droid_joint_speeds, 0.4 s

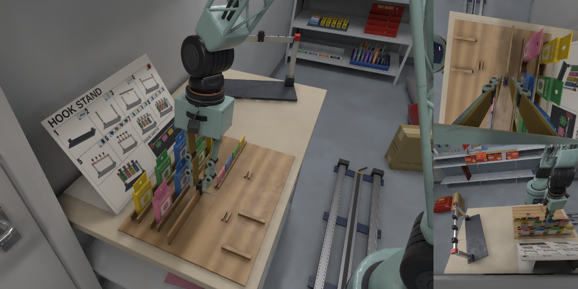R joints 13 20 128 14 35 -115, 566 -76 925, 0 14 -99, 100 0 0, 25. Torso joints 10. Base. Camera 293 426 1529, 31 -70 -64, -91 -42 1

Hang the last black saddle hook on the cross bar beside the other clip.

[0.00, 0.00, 0.00, 0.00, 0.00, 0.00, 0.95, 0.000, 0.000, 0.000, 0.000]
